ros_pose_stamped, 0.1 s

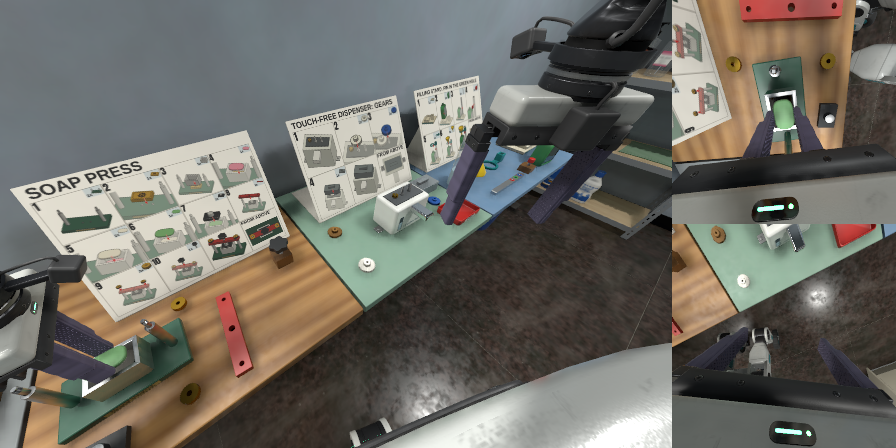R 321 -330 1047, 0 0 -100, -28 -96 0, 128. L 365 302 865, 0 0 -100, -94 -35 0, 35. Base. Camera 148 -25 1276, 68 -22 -70, -30 -95 0
right_pose: {position: {x: 0.3211, y: -0.3303, z: 1.0468}, orientation: {x: 0.990, y: -0.142, z: 0.000, w: 0.000}}
right_gripper: {position: 0.1280}
left_pose: {position: {x: 0.3648, y: 0.3020, z: 0.8648}, orientation: {x: 0.823, y: -0.569, z: -0.003, w: 0.000}}
left_gripper: {position: 0.0348}
base: {forward: 0.0000, left: 0.0000, turn_left: 0.000}

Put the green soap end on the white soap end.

left_pose: {position: {x: 0.3660, y: 0.3027, z: 0.8598}, orientation: {x: 0.823, y: -0.568, z: -0.003, w: 0.001}}
left_gripper: {position: 0.0322}
base: {forward: 0.0000, left: 0.0001, turn_left: 0.000}
